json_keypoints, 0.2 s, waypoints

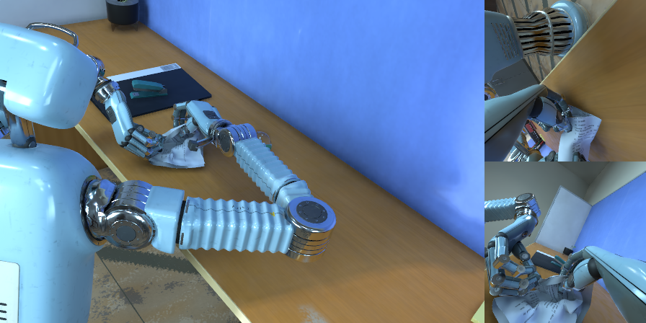R 591 -174 69, 20 44 -88, 80 45 40, 8, tips 16 77 126, 25 103 127, 6 101 127, -11 98 122, -28 100 106. L 551 -118 45, 50 -80 -33, 77 23 60, 0, tips 15 -79 126, 25 -90 128, 7 -91 128, -11 -90 122, -28 -93 106. Camera -467 -413 750, 81 5 -58, 13 -99 9
{"right": {"points": [566.5, -226.2, 174.0, 579.3, -180.3, 63.0, 601.7, -167.7, 74.4], "thumb": [16.4, 77.3, 126.2], "index": [24.7, 103.2, 127.0], "middle": [6.1, 100.6, 127.0], "ring": [-11.4, 97.8, 122.4], "little": [-28.0, 100.3, 106.3]}, "left": {"points": [491.1, -21.3, 84.4, 558.2, -115.5, 50.9, 542.9, -120.0, 38.9], "thumb": [14.9, -78.6, 126.5], "index": [24.8, -89.9, 127.9], "middle": [7.1, -91.2, 128.0], "ring": [-11.5, -90.3, 122.1], "little": [-27.9, -93.0, 106.4]}}

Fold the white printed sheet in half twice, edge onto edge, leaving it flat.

{"right": {"points": [568.9, -234.3, 177.5, 581.8, -188.4, 66.5, 604.1, -175.9, 77.8], "thumb": [16.6, 78.4, 126.0], "index": [25.0, 102.6, 126.9], "middle": [6.1, 100.7, 126.9], "ring": [-11.4, 98.2, 122.5], "little": [-27.9, 100.2, 106.2]}, "left": {"points": [491.0, -21.3, 84.1, 558.3, -115.4, 50.6, 543.0, -119.9, 38.6], "thumb": [16.8, -89.5, 122.6], "index": [22.8, -83.1, 125.5], "middle": [6.4, -86.2, 126.2], "ring": [-11.5, -90.2, 122.1], "little": [-27.5, -92.3, 106.3]}}
